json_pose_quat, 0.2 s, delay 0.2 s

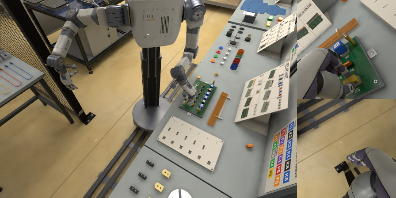R 62 -582 102, -66 24 -71, 67 -24 -71, 96, tips 15 -12 123, 21 106 124, 4 106 125, -13 107 122, -28 104 102. L 345 174 45, 0 1 -100, -65 -76 -1, 2, tips 16 -34 124, 16 -58 125, 7 -45 63, -10 -43 56, -22 -42 51. Base. Camera 984 -191 910, -62 9 -78, 17 99 -2
{"right": {"position": [0.062, -0.582, 0.102], "rotation": [0.313, -0.757, -0.531, 0.218], "gripper": 0.096, "thumb": [0.015, -0.012, 0.123], "index": [0.021, 0.106, 0.124], "middle": [0.004, 0.106, 0.125], "ring": [-0.013, 0.107, 0.122], "little": [-0.028, 0.104, 0.102]}, "left": {"position": [0.345, 0.174, 0.045], "rotation": [0.003, -0.939, 0.345, -0.001], "gripper": 0.002, "thumb": [0.016, -0.034, 0.124], "index": [0.016, -0.058, 0.125], "middle": [0.007, -0.045, 0.063], "ring": [-0.010, -0.043, 0.056], "little": [-0.022, -0.042, 0.051]}, "base": [0.000, 0.000, 0.000]}

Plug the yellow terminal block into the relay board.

{"right": {"position": [0.062, -0.582, 0.101]}, "left": {"position": [0.345, 0.174, 0.040], "gripper": 0.000, "thumb": [0.017, -0.044, 0.121], "index": [0.018, -0.048, 0.122], "ring": [-0.011, -0.042, 0.056], "little": [-0.021, -0.041, 0.051]}}
